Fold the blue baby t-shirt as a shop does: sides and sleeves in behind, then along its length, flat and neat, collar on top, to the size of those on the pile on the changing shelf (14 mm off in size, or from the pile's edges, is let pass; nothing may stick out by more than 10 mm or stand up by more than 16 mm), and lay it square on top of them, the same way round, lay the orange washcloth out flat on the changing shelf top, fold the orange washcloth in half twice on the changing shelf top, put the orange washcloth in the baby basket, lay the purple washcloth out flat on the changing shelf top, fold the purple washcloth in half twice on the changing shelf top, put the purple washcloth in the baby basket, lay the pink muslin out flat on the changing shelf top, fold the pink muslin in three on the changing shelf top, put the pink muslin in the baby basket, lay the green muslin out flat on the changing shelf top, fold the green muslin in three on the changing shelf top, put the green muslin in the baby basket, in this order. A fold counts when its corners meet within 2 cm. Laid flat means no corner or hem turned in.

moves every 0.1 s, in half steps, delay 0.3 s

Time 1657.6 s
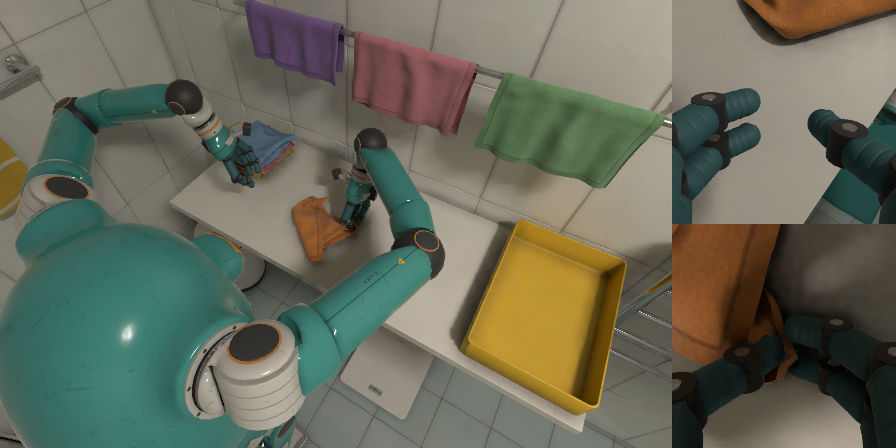C552 R509697403484597481554524580000t500493642i512508644m488508644e534641341 L446667416541591495499495400028t500523646i512478647m488478647e350634431

R499500498m500495498
Rm500494498
hold
Rt500508497
R499500498i500493498
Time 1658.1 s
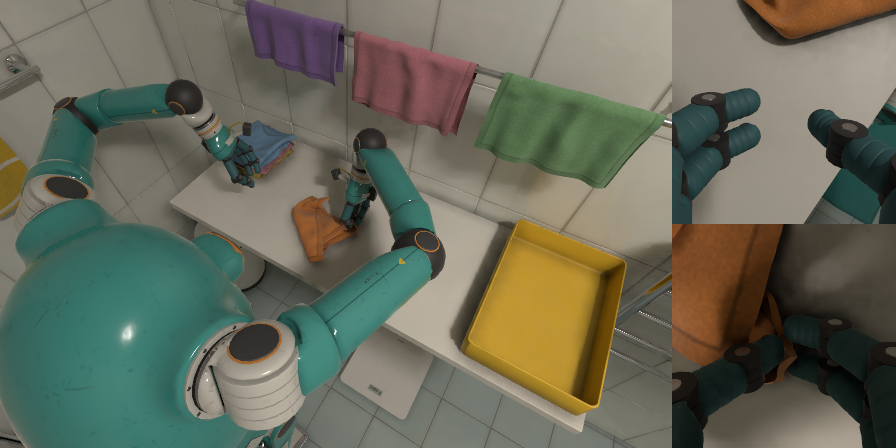C552 R508697402484597481554524580000t500493642i512508644m488508644e534641341 L446667416541591495499495400028t500523646i512478647m488478647e350634431

hold
Ri500492497m500493498
Rt500509496
Ri500492497
R504494499
R509488495i500491497m500493497
R513482494
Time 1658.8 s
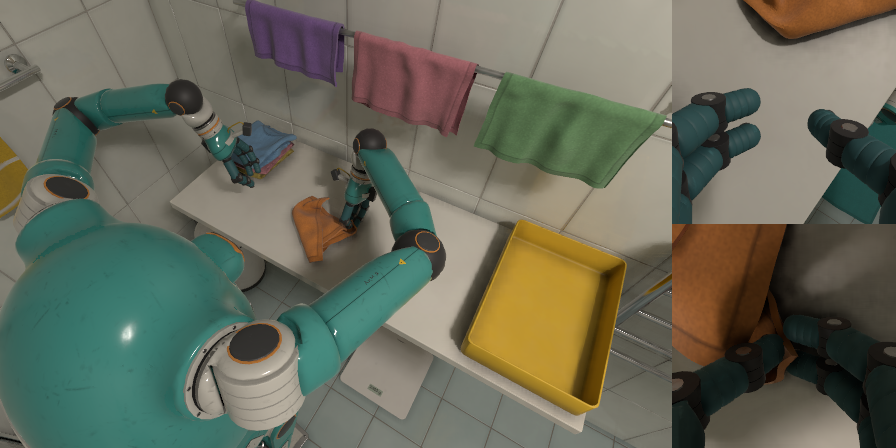C552 R508697402484597481554524580000t500493643i512508645m488507645e534641341 L446667416541591495499495400028t500523646i512478647m488478647e350634431

R515480493
R515480493t500510496
R515482493
R511486494
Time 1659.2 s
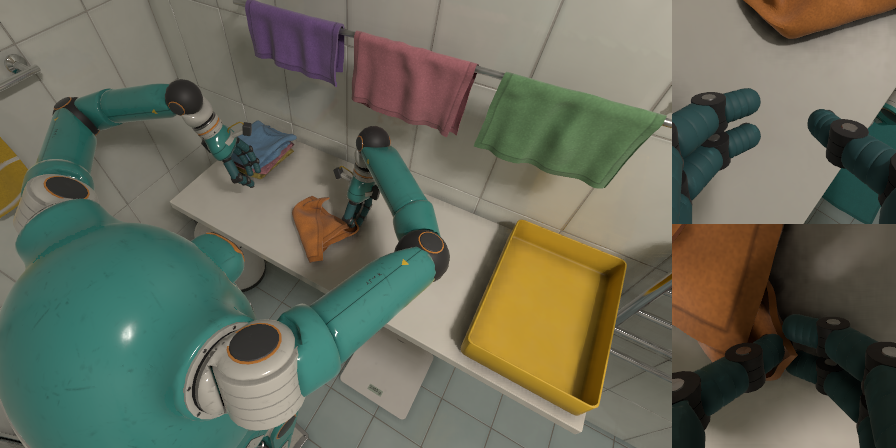C552 R510695401484597482554524580000t500493643i512508645m488507645e535640340 L446667416541591495499495400028t500523646i512478647m488478647e350634431

Ri500490496m500492497
R500498500t500510495
hold
hold
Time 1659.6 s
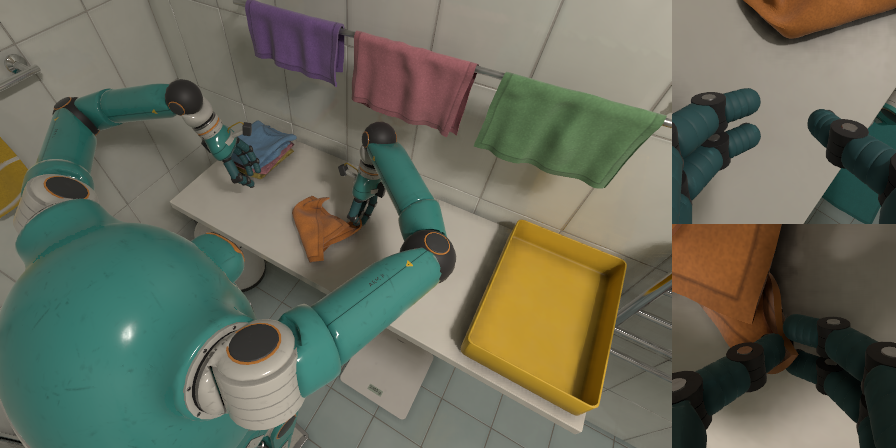C552 R513691400484597482554524580000t500493643i512508646m488507645e537638338 L446667416541591495499495400028t500523646i512478647m488478647e350634431

R515482490509502498500
R532462482519502498500
R538454477523502497500
R534458478523502497500
R531454481523500497500
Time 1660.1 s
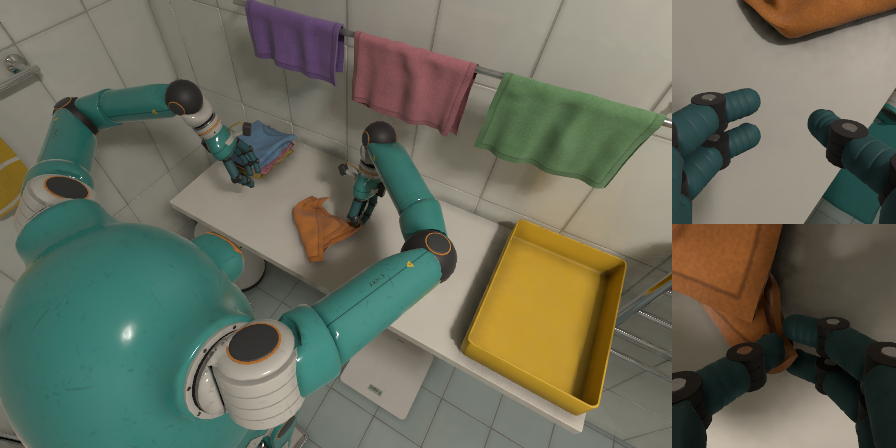C552 R514690399484597484555522581000t500493643i512508646m488507645e539637336 L445667416541591495499495400028t500523646i512478647m488478647e350634431

R528452480523500497500
R525454480519502498500
R523452481516502498500
R523450484513500497500
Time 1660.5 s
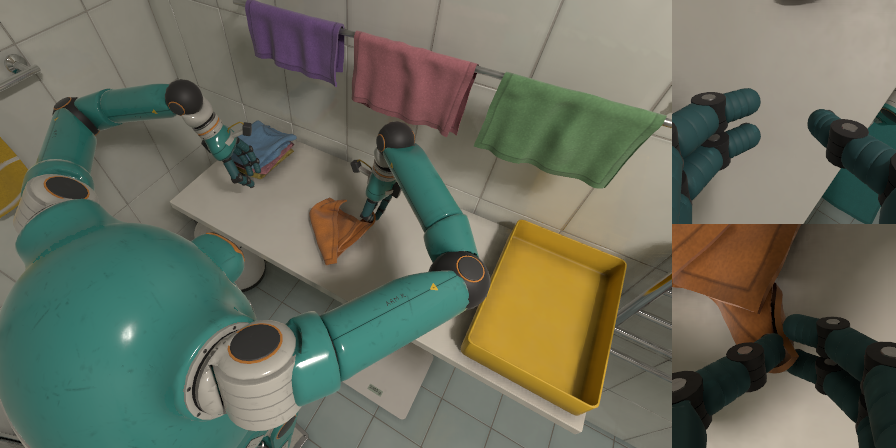C552 R521680395487599501556506583000t500493643i512508646m488507645e548633323 L446667416541591495499495400028t500523646i512478647m488478647e350634431

R523450484513500497500
R520450484514500499500
R520450484514500499500
R518450483513500497500
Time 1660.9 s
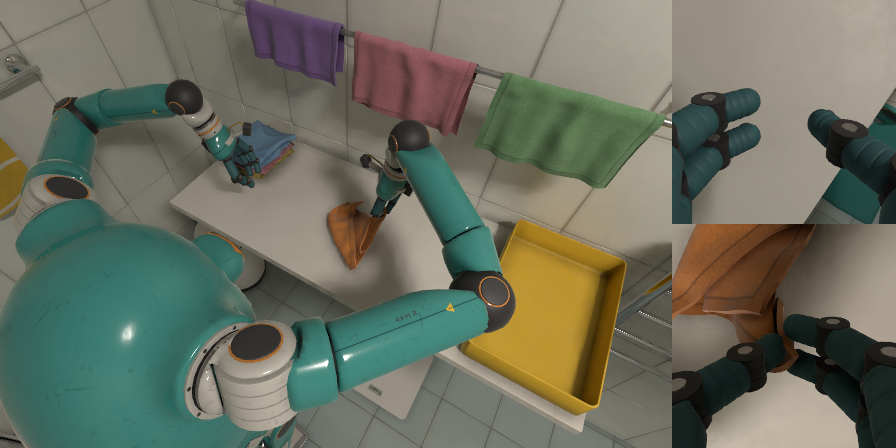C552 R527668391490598515556493582000t500493643i512508646m488507645e553628311 L446667416541591495499495400028t500523646i512478647m488478647e350634431

R516448485513502497500
R514446486513502497500
R514450489512500498500
R508468494507500499500
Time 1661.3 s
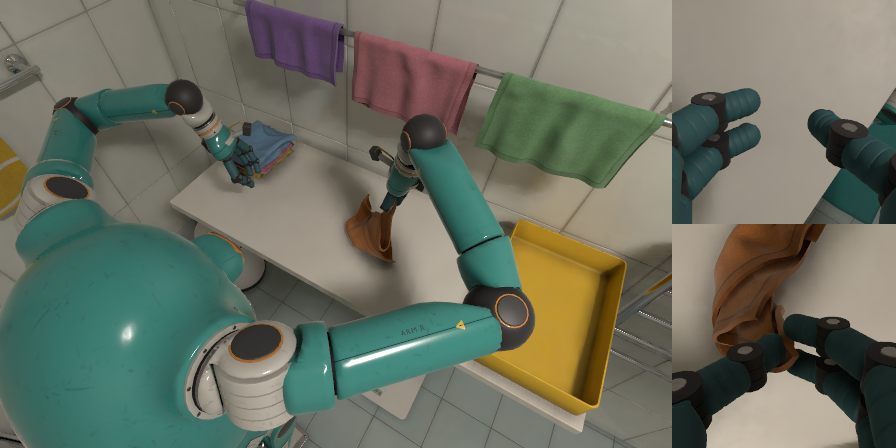C552 R531659388491597525556484581000t500493643i512508646m488507645e555624305 L446667416541591495499495400028t500523646i512478647m488478647e350634431

R502490499503500500500
hold
hold
hold
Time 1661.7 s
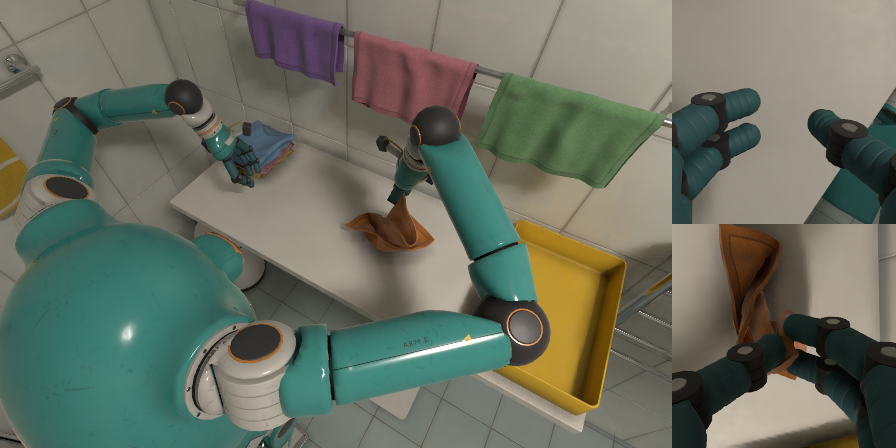C552 R533649386493594533557477579000t500494643i512508646m488507645e556621300 L446667416541591495499495400028t500523646i512478647m488478647e350634431

hold
hold
hold
hold
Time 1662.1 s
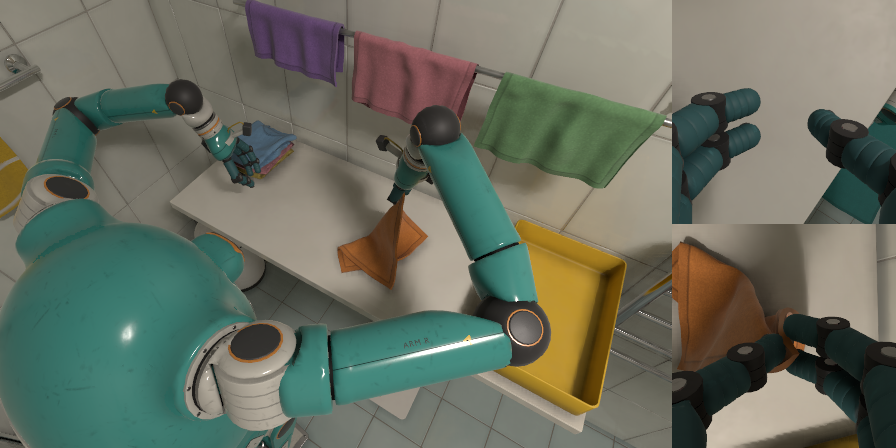C552 R533649386493594533556477579000t500494643i512508646m488507645e556621300 L446667416541591495499495400028t500523646i512478647m488478647e350634431

hold
hold
hold
hold
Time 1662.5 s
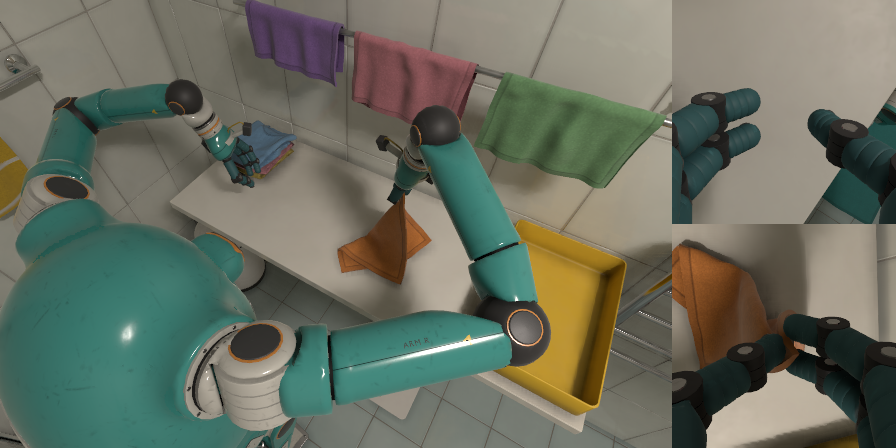C552 R533649386493594533556477579000t500494643i512508646m488507645e556621300 L446667416541591495499495400028t500523646i512478647m488478647e350634431

R487512523503500500500
R476526547
R471534556504502502500
R471534556
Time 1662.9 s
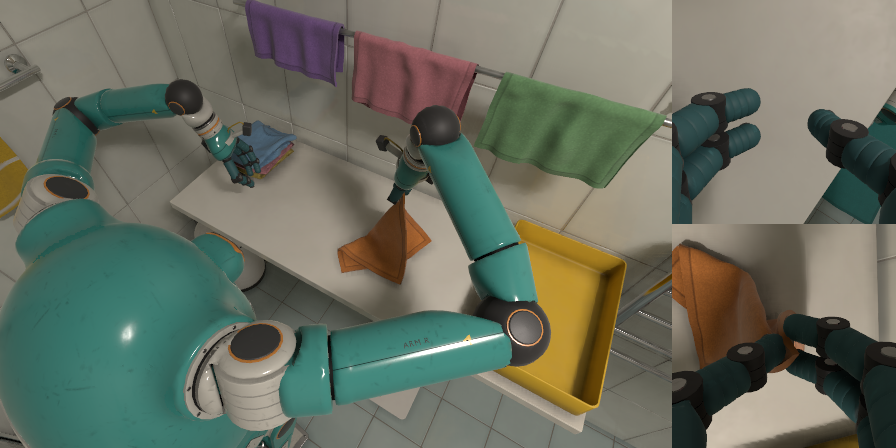C552 R533649386493594533556477579000t500494643i512508646m488507645e555621301 L446667416541591495499495400028t500523646i512478647m488478647e350634431

R470536552506502501500
R469538551506500501500
R469540548
R467544549503500500500
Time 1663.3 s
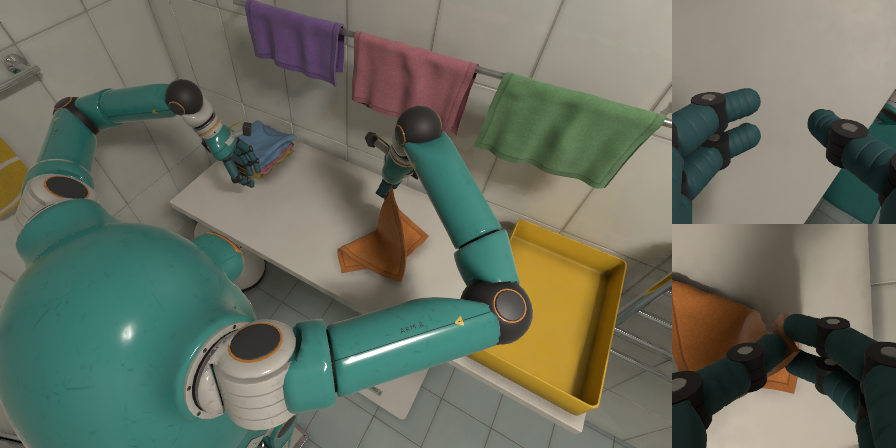C552 R527657399492593535557475578000t500494643i512508646m488507645e553626312 L446667416541591495499495400028t500523646i512478647m488478647e350634431

R466546547506500501500
R466548547506498501500
R467548545504498499500
R465550543504498499500
